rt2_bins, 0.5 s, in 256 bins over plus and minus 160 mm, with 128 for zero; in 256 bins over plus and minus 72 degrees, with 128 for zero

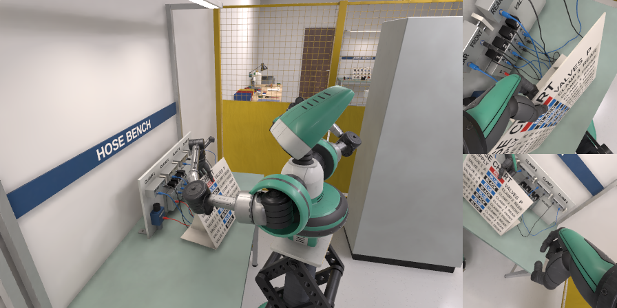R 293 -482 382, 0 0 -100, 90 43 0, 10, tips 17 29 106, 17 65 108, 7 43 74, -10 40 66, -22 39 59. L 487 -71 235, -56 -12 -82, -82 21 53, 0, tips 17 -38 125, 21 -54 125, 5 -49 125, -13 -42 119, -28 -49 109. Base. Camera -210 865 886, 48 -78 -40, -85 -52 -1

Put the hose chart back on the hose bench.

0 128 128 128 128 128 128 227 128 128 128 128 128 128 128 128 128 128 128 128 128 128 128 128 128 128 128 128 128 206 127 140 128 128 118 129 128 116 128 126 115 129 128 116 128 128 128 128
